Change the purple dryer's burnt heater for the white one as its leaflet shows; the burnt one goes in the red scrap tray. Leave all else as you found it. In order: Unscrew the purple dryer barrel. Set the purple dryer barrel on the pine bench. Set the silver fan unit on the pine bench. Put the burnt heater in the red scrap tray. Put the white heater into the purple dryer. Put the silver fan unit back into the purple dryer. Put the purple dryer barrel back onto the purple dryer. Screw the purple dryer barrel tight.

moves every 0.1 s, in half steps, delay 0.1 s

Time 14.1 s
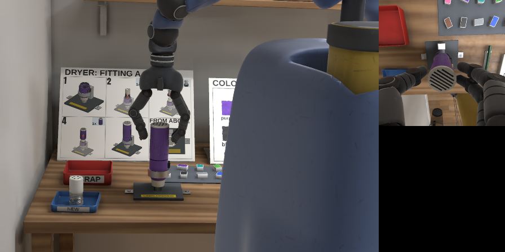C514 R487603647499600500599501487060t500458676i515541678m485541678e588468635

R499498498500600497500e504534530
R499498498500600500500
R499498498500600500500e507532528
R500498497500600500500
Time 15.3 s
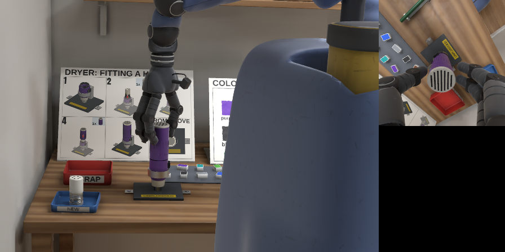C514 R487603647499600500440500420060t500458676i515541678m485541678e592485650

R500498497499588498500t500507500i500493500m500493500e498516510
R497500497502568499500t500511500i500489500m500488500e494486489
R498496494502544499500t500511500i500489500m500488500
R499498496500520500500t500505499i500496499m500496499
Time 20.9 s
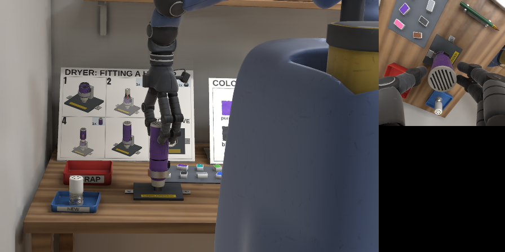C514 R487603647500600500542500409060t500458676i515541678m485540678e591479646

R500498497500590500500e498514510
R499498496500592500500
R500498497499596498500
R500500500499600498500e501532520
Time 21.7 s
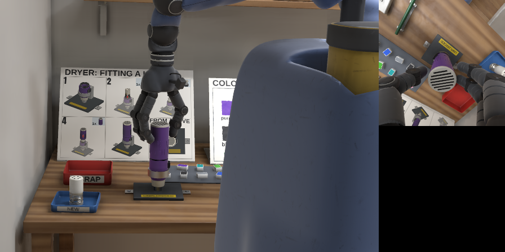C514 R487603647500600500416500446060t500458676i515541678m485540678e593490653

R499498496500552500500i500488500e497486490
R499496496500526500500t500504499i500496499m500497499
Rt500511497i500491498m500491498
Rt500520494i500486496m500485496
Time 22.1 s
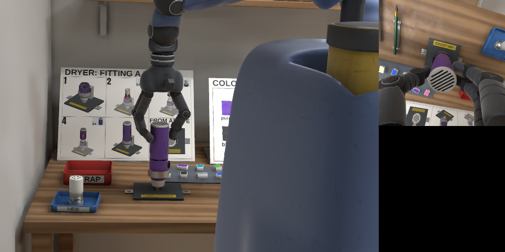C514 R487603647500600500403500475042t500466677i515531678m485531678e593488652

R497498497500500500500t500524492i500482495m500481495
Rt500524491i500482494
Rt500524492m500481495
R497496497500496500500t500522493i500484495m500483495
R497496497500478500500t500521494m500484496
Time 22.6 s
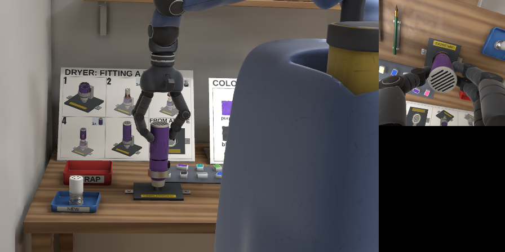C514 R487603647500600500403500475038t500469676i515529678m485530678e593489652

R497496497500456500500t500520494i500485496
R500496497500432500500i500486496m500485496e496478485
R500496497500412500500t500520494m500486496
R499496496500402500500t500519494i500487496
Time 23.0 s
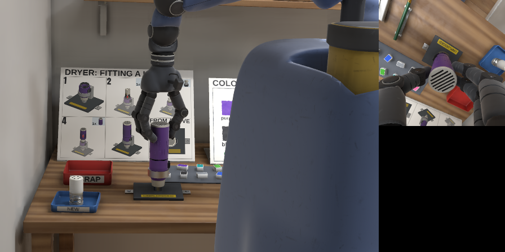C514 R487603647500600500420500440039t500468676i515529678m485530678e593486651

R499496496500400500500t500518494m500487496e494472479
R499496496500400500500t500518495i500488497
R499498496500400500500e493470475
R500498497500398500500
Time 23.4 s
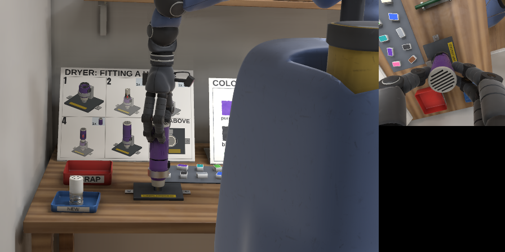C514 R487603647500600500472500404039t500468676i515529678m485529678e591479646

R500496497500398500500t500517495
R499496498500400500500e491472474
R500498497500400500500
R500498497500398500500e488468469
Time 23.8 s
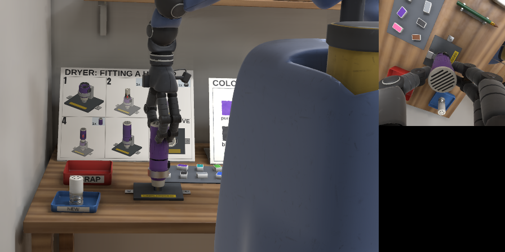C514 R487603647500600500553500415039t500468676i515529678m485529678e589473640

R500498497500398500500
R500498497500396500500e486470467
R500498497498394501500i500489497m500488497
R500498497500396500500e484472464
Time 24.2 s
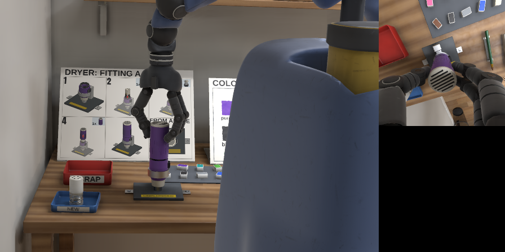C514 R487603647500600500594500466039t500468676i515529678m485529678e586465632

R499498498500396500500
R499498496500396500500
R500498497500396500500e480474460
R500498497500396500500
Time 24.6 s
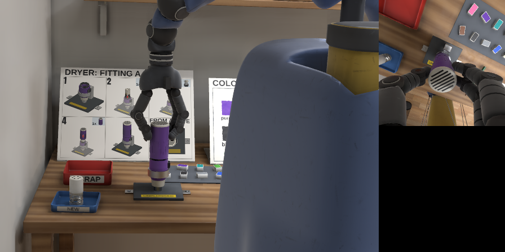C514 R486603647500600500586500551039t500468676i515529678m485530678e583459624

R499498496500396500500
R500498497498398501500e476478461
R500498497498402501500t500515495i500490497m500489497
R500498497501418502500t500507498i500495499m500495499e487494484
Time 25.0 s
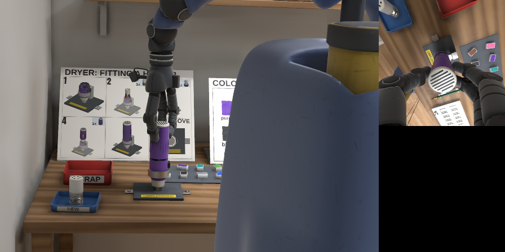C514 R487602647500600500527500596039t500468676i515529678m485530678e578453614

R500498497501438502500t500499500i500501500m500501500e501506507
R499498498500464500500t500498500i500502500m500502500
R499498498500486500500t500497500i500503500m500503500
R497498497500512500500t500497500i500504500m500504500e504512517
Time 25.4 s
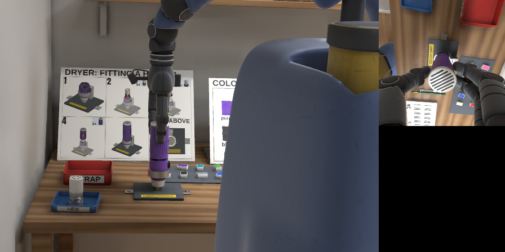C514 R487602647500600500488500599043t500466676i515531678m485531678e577452612

R499498496500536500500t500492500i500509500m500508500e522528549
R500498497500562500500t500493500m500507500e538552585
R500498500500586500500t500495500
R500498500500600500500
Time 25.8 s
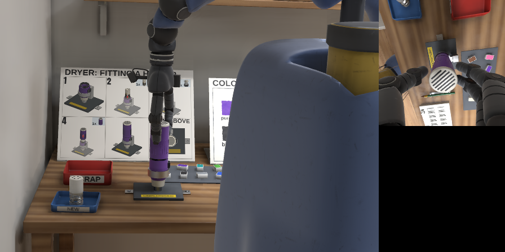C514 R487602647499600500521500598058t500459676i515539678m485539678e582457621

R498496494500604497500
R496496495500604497500m500501500
R496500498500602500500
R500500500500602500500
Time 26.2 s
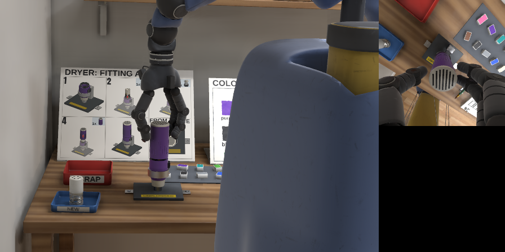C514 R486602647500600500584500555060t500458676i515540678m485540678e586465632

R502500499502600499500
R497498497502600499500e503532529
R496498495500600500500
R497498497499600498500
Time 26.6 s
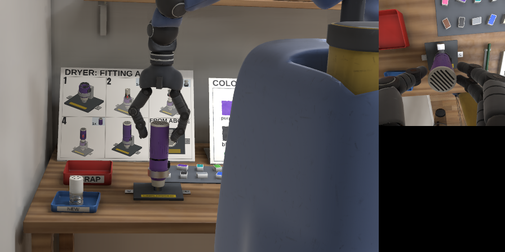C514 R487602647500600500600500492060t500458676i515540678m485540678e589472639

R500498500499600498500e503534529
R500498500502600499500
R500498497502596499500
R499498496500590500500e502526519
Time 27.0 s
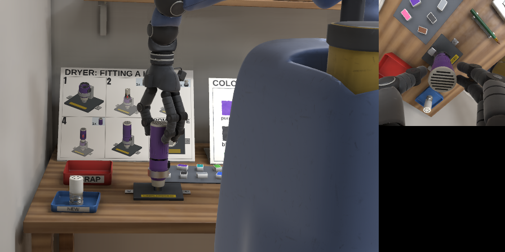C514 R487602647500600500561500420060t500458676i515540678m485540678e591479646

R499498498500588500500e499512508
R499498498500592500500
R499498496499598498500e501528520
R500500497499600498500
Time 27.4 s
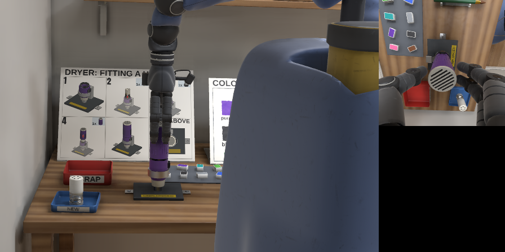C514 R487602647500600500497500400060t500458676i515540678m485540678e592483649

R500500497502600499500
R500498497502598499500e501532520
R500498497500598500500
R499498496500588500500t500508500i500492500m500492500e499512506
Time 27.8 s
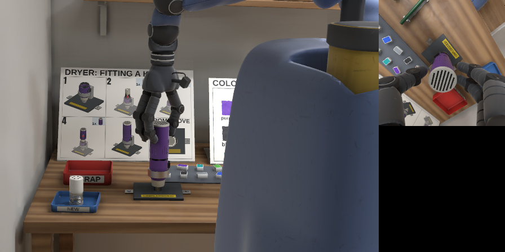C514 R487603647500600500437500423060t500458676i515540678m485540678e593490653

R499500496499568498500t500512500i500488500m500488500e495486491
R499496496500542500500t500508500i500493500m500493500
R497496497500518500500t500507499i500495499m500495499
Rt500515495i500490497m500489497
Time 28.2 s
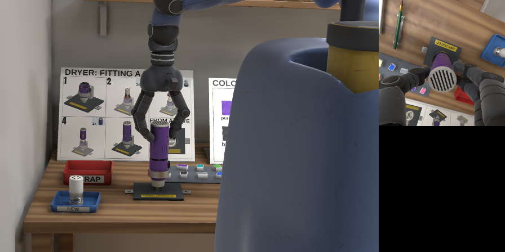C514 R487603647500600500407500464043t500466677i515532678m485532678e593489653

R499498498t500525491i500482494m500482494
Rt500525491i500482495m500481495
Rt500525491i500481494m500480494
Ri500481495m500481495
Ri500482495
Rt500524492m500482495
hold
R499494496t500523492i500483495m500483495
hold
Rt500522493i500484496
hold
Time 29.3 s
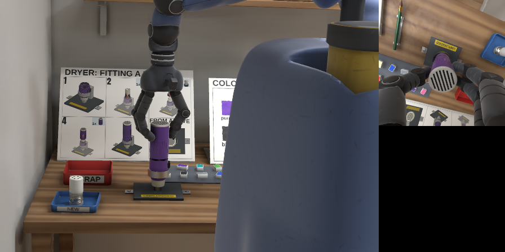C514 R487603647500600500406500466039t500468676i515529677m485530677e593490653

R499496496500496500500
R499496496500480500500
R499496496502460499500t500521493i500485496m500484496e496484488
R499496496502432499500
R499496496500410500500m500485496e495474481
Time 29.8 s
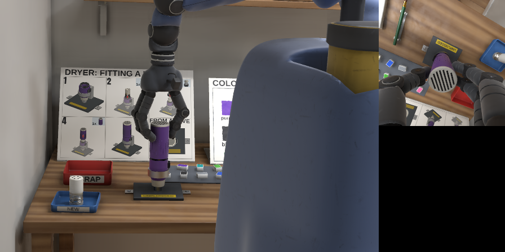C514 R487603647500600500412500452039t500468676i515529678m485530678e593488652

R500496497500400500500t500520494i500486496
R500496497500398500500
R499496496500400500500e492470478
R500496497500400500500
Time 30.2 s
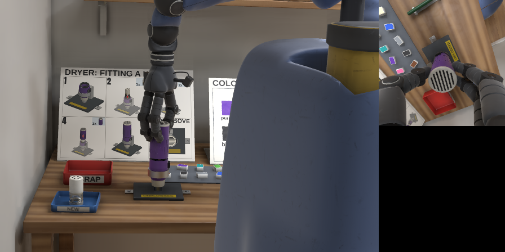C514 R487603647500600500455500411039t500468676i515529678m485530678e592482648

R500496497500398500500
R500496497500400500500e491470474
R500496497501400502500t500519494i500487496m500487496
R500496497501400502500
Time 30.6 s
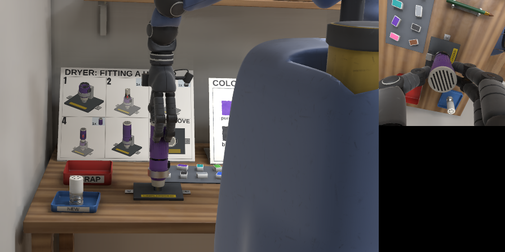C514 R487602647500600500536499407039t500468676i515529677m485530678e590475642

R500496497500398500500e489470470
R500496497500398500500
R500496497500396500500
R500496497500396500500e484470464
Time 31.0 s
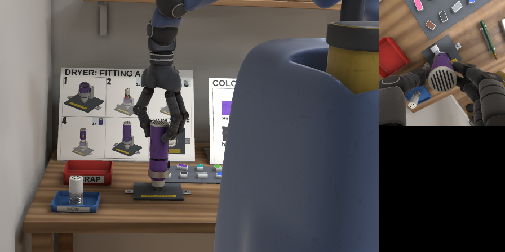C514 R487602647500600500590500456039t500468676i515529677m485530678e588468636

R500496497500394500500
R500496497500394500500
R500496497501394502500e482472463
R500496497500396500500
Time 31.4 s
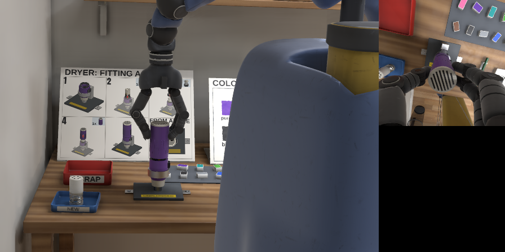C514 R486602647500600500595500532039t500468676i515529677m485530678e584462628

R499496498500396500500
R499496498498396501500e479476458
R500496497498396501500
R500496497500410500500e488490482
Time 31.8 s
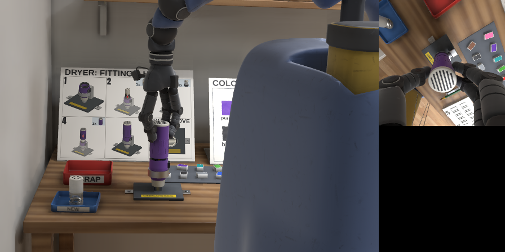C514 R487602647500600500553500585039t500468676i515529677m485530678e580455618

R499496498500434500500e501504507
R500494500500462500500
R499490498
R499490496
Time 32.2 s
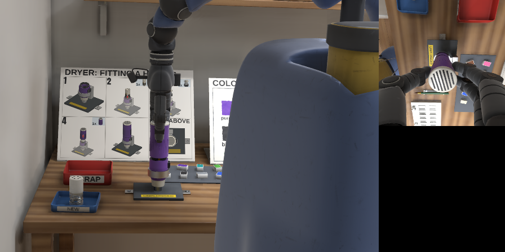C514 R487602647500600500495500600039t500468676i515529677m485530678e579454616

hold
hold
hold
hold
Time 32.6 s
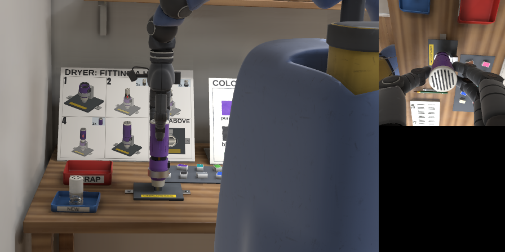C514 R487601647500600500495500600039t500468676i515530677m485529677e579453615

hold
hold
R499498498
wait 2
R497482497
R497464497
